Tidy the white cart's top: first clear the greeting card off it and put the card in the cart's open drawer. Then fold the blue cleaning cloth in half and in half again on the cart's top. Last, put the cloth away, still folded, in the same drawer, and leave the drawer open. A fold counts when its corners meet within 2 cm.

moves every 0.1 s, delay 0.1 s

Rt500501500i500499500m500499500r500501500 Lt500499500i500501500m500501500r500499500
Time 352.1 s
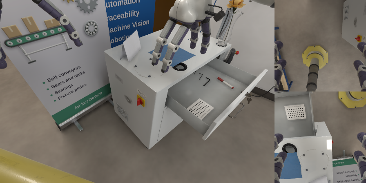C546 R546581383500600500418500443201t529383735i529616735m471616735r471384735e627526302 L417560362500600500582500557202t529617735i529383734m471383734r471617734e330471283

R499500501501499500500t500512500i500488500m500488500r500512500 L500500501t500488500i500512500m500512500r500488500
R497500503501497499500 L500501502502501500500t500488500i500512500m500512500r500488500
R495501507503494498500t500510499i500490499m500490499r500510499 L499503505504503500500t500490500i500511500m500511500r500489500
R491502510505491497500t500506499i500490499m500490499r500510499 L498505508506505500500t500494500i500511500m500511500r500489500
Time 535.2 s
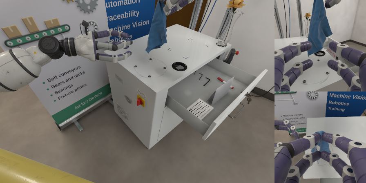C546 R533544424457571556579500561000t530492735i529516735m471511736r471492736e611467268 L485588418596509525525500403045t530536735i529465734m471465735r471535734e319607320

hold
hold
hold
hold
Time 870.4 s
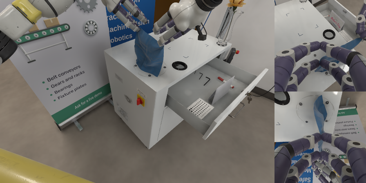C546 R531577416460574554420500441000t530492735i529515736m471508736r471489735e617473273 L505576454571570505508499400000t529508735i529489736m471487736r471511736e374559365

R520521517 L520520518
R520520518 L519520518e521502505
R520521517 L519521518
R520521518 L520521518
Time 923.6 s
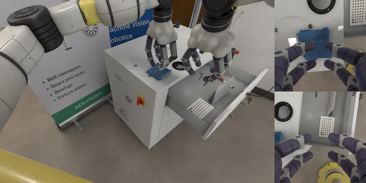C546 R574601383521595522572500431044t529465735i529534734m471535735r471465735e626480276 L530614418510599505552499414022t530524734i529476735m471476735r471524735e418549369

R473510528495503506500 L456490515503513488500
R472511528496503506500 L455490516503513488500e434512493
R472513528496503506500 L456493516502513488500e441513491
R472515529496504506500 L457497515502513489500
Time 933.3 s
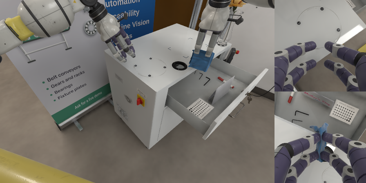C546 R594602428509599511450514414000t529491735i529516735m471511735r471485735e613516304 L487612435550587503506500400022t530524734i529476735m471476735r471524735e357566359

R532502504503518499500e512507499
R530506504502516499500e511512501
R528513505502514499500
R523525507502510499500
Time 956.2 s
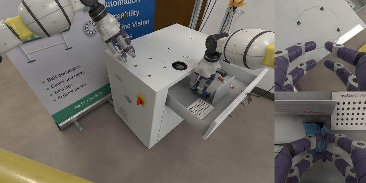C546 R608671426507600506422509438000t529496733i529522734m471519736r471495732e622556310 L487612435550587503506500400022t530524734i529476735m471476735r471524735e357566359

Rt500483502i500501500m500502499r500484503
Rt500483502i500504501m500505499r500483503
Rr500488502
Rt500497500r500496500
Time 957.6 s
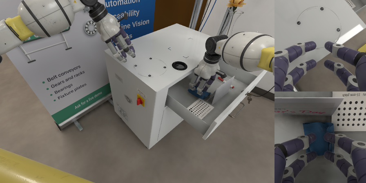C546 R609675427505600504422506438020t529477735i529523735m471523734r471477735e620560310 L487611435550587503506500400022t530524734i529476735m471476735r471524735e357566359

R501510501500500500500
R501507501
R500504501500500500500
R500502500i500501500
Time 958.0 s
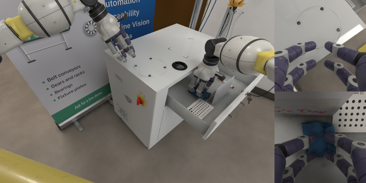C546 R609679427504600503422505438019t529477735i529522734m471523734r471477735e618564311 L487611435550587503506500400022t530524734i529476735m471476735r471524735e357566359

hold
Ri500501500
hold
R500500500500500501500t500494500i500507500m500506500r500494500
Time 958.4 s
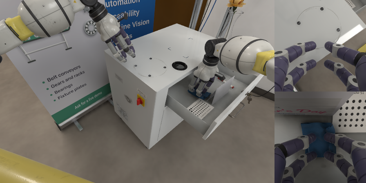C546 R609679427504600503422505438019t529477735i529523734m471523734r471477735e618565311 L487611435550587503506500400022t530524734i529476735m471476735r471524735e357566359

R500500500498500503500t500482500i500522500m500518500r500482500
R499501500497500504500t500474500i500535499m500527500r500473500
R498502500496500505500t500480500i500534499
R498502498496500504500i500527499
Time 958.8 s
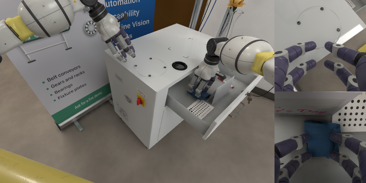C546 R609679427500600500422500438067t529455735i529548734m471544734r471456735e615567312 L487612435550587502506500400022t530524734i529476735m471476735r471524735e357566359

R498501498497500503500
R498500498i500496501
R498500498499500500500i500487501
R497500499i500487501
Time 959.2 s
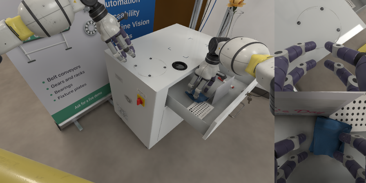C546 R608679426495600496422494438086t529449735i529562734m471551734r471449735e609573313 L487612435550587502506500400022t530524734i529476735m471476735r471524735e357566359

R497500498i500492501 L500500500
R497500498
R498499498
R498500498
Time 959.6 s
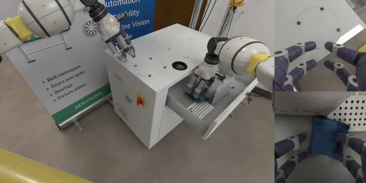C546 R606679425496600496422494438076t529449735i529551735m471551734r471449735e610572313 L487611435550587502506500400022t530524734i529476735m471476735r471524735e357566359

R498500498
R498500497
R497500498501500500500
R497500498
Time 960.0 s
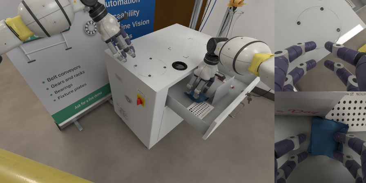C546 R605679424496600496422495438076t529449735i529551735m471551734r471449735e613570312 L487611435550587502506500400022t530524734i529476735m471476735r471524735e357566359

R498500498
R498499498
R497500498500500500500
R498500498
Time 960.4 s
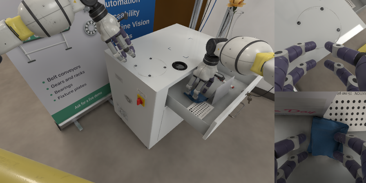C546 R604679423496600497422495438076t529449735i529551735m471551734r471449735e616568312 L487612435550587502506500400022t530524734i529476735m471476735r471524735e357566359

R498500498500500500500
hold
hold
hold
hold
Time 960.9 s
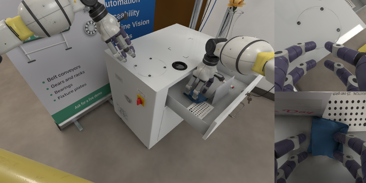C546 R604679423497600497422496438076t529449735i529551735m471551734r471449735e617567311 L487611435550587503506500400022t530524734i529476735m471476735r471524735e357566359

hold
R500498500
R500495500
R500490500
R499485500
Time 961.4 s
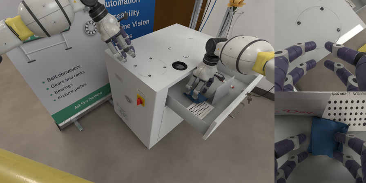C546 R604678423497600497422496438076t529449735i529551735m471551734r471449735e617566311 L487612435550587502506500400022t530524734i529476735m471476735r471524735e357566359

R498482498501500499500
R495479495502500497500
R488475489504500494500
R482471485506500492500e519449488
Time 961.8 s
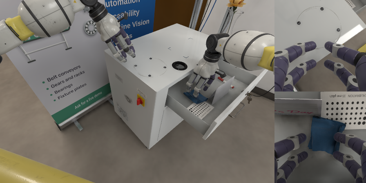C546 R603671422499600499421499438076t529449735i529551735m471551734r471449735e622559310 L487612435550587502506500400022t530524734i529476735m471476735r471524735e357566359

R479470482507500491500e512446488
R480472482506500492500
R485479486504500495500
R490486491502499497500
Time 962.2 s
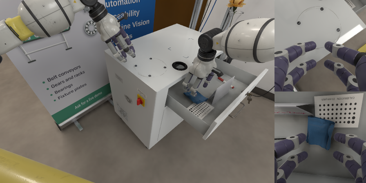C546 R595659416513598511422517439076t529449735i529551735m471551734r471449735e628536305 L487611435550587502506500400022t530524734i529476735m471476735r471524735e357566359

R496494496
hold
hold
hold
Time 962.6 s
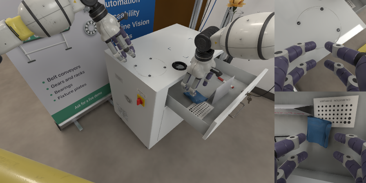C546 R593655413517598514424521439076t529449735i529551735m471551734r471449735e628530303 L487612435550587502506500400022t530524734i529476735m471476735r471524735e357566359

R498504503501500503500t500494500i500506500m500506500r500494500
R497510506502500506500t500490500i500509500m500509500r500490500
R496517509503499511500t500492500
R494522512505499515500
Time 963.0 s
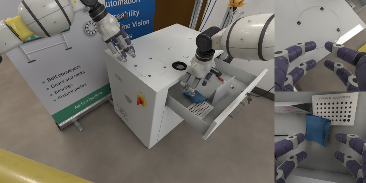C546 R592657415512598514423518439086t529444735i529556735m471556734r471444735e629533303 L487611435550587503506500400022t530524734i529476735m471476735r471524735e357566359

R493523513506499517500i500502500
R493524513506499517500
R494522511505499514500
R497520509505499511500
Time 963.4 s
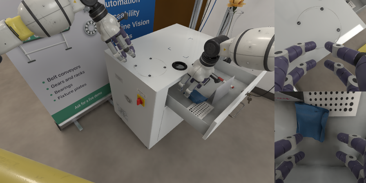C546 R587666420491598520421505439094t529440735i529560735m471560734r471440735e639545301 L487611435550587503506500400022t530524734i529476735m471476735r471524735e357566359

R498516505
R500514501
R500512501
R501511501
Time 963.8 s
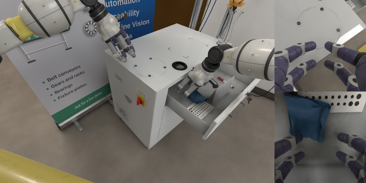C546 R586674423481595523421500438094t529440735i529560735m471560734r471440735e643554300 L487611435550587503506500400022t530524734i529476735m471476735r471524735e357566359

R500510500
R500507500
R502503501
R505500501
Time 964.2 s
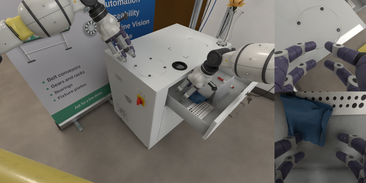C546 R586678423481595524421500438094t529440735i529560735m471560734r471440735e643556300 L487612435550587502506500400022t530524734i529476735m471476735r471524735e357566359

R506500501
R506500501500500501500
R506500501t500499500
R506500501
